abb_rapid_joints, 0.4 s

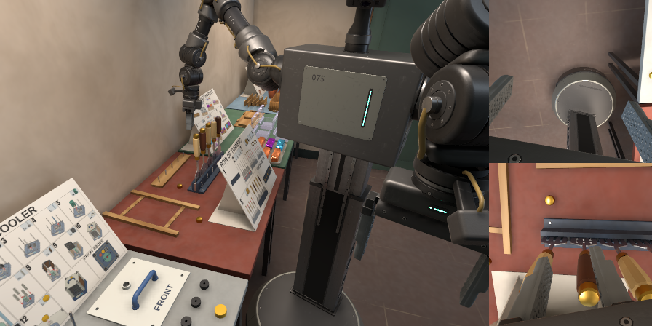R joints 25 135 -97 127 -16 4 140, 53 -631 287, 7 -4 -100, -84 -54 -3, 39. L joints 129 21 -129 85 -71 38 147, 581 252 465, 0 0 -100, 0 -100 0, 110. Torso joints 837. Camera 917 219 747, -74 -48 -47, -56 83 3
T_ROB_R: MoveAbsJ [25.2,135.3,-97.1,126.5,-16.1,4.4,139.9], vmax, fine, tool0;
T_ROB_R: g_MoveTo 38.9;
T_ROB_L: MoveAbsJ [128.9,21.1,-128.6,84.7,-71.4,37.7,147.4], vmax, fine, tool0;
T_ROB_L: g_MoveTo 110.0;
Set_torso [837.0];

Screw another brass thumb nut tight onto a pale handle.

T_ROB_R: MoveAbsJ [20.1,119.5,-83.6,129.7,-21.5,-12.4,126.9], vmax, fine, tool0;
T_ROB_L: MoveAbsJ [128.9,21.1,-128.6,84.6,-71.4,37.8,147.4], vmax, fine, tool0;
